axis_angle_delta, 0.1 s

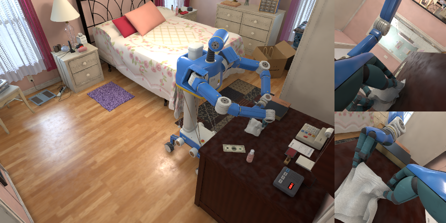R 629 -14 893, -11 -3 -99, -3 100 -3, 1, tips 16 40 123, 21 56 125, 5 55 124. L 517 0 888, 14 -64 -76, 4 77 -64, 0, tips 13 -39 125, 17 -52 126, 6 -45 62. Base. Camera 1011 -1387 2121, -55 51 -66, 69 72 -2

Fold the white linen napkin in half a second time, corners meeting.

right position: 0.0 0.1 -0.1; rotation: 0.99 0.06 -0.13 2.1; gripper: 0.0; thumb: 0.0 1.1 -0.4; index: -0.1 -0.9 -0.4; middle: -0.1 -0.2 -0.1
left position: 0.0 0.1 0.0; rotation: -0.89 -0.08 -0.44 0.1; thumb: 0.3 -1.9 -0.7; index: 0.3 1.8 -0.8; middle: 0.0 0.1 0.1
base: 0.0 0.0 0.0
